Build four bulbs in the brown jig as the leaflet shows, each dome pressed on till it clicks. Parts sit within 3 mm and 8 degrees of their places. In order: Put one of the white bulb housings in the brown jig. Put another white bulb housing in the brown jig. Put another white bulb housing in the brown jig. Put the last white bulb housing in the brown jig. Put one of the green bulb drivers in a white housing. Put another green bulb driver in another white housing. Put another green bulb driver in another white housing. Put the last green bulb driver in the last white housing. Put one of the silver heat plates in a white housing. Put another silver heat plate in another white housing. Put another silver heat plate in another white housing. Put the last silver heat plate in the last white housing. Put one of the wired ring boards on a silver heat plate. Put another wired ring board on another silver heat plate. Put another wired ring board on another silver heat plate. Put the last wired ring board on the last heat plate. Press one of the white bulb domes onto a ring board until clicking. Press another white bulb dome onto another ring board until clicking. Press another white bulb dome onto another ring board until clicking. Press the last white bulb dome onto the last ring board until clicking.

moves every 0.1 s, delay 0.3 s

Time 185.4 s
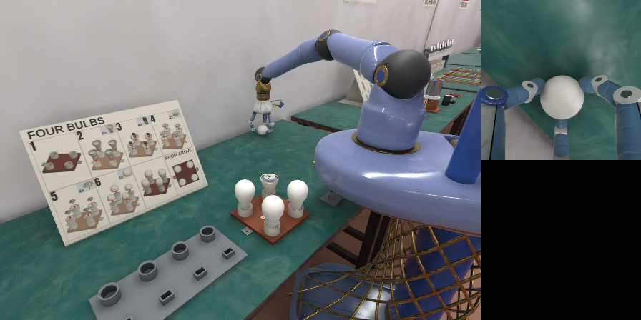C528 R527615534501600499468500405048t500470646i529516646m472516646e581513489

R470490456e506479489
R469489456e502480490
R470489456e497478491
R470489455e499484493
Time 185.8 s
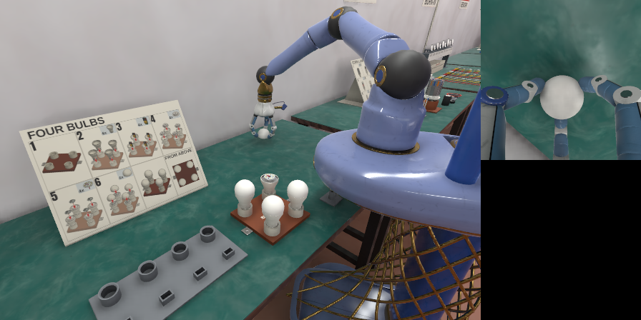C528 R526611513500600499468500405048t500470646i529516646m472516646e586499486

R469489455e497485494
R470488455
R469488455
R469488455
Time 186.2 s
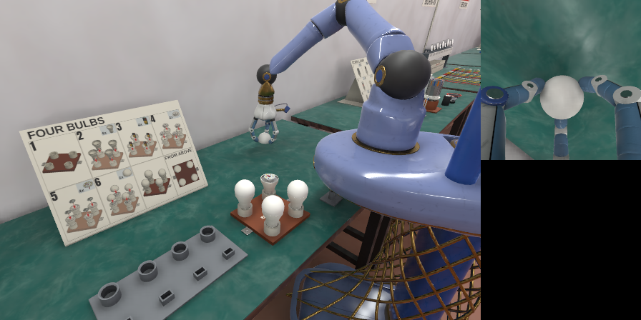C528 R525606489500600499468499405048t500470646i529516646m472516646e587490482

R470489456
R470489456
R469489455e474483494
R469488455e472484494
